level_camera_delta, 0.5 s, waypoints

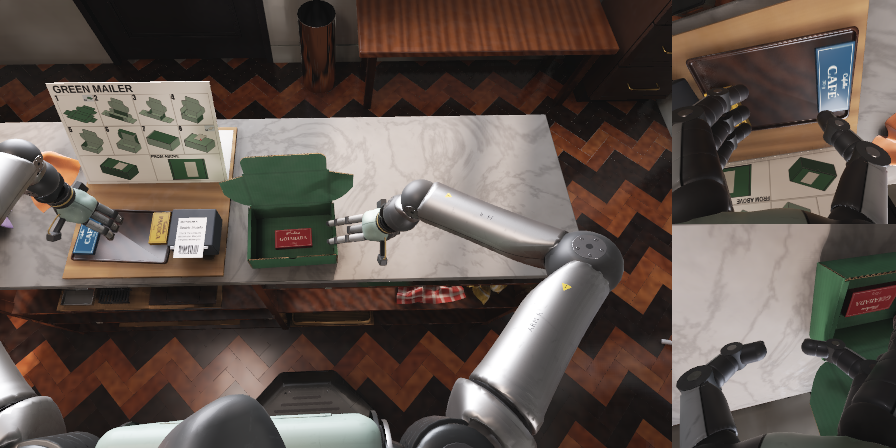R 90 973 398, -22 96 20, -97 -21 -8, 33, tips 0 -26 129, 23 102 129, 0 24 130, -23 102 129. L -610 961 418, 0 100 0, -96 0 28, 71, tips 0 45 145, 23 -44 147, 0 -44 146, -23 -44 147. Base. Camera 1940, 1 92 40, 100 -1 0

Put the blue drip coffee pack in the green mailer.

R501501500500500499499t500500500i500500500m500500500r500499501 L415510514500471501501t500500500i500500500m500500500r500500500
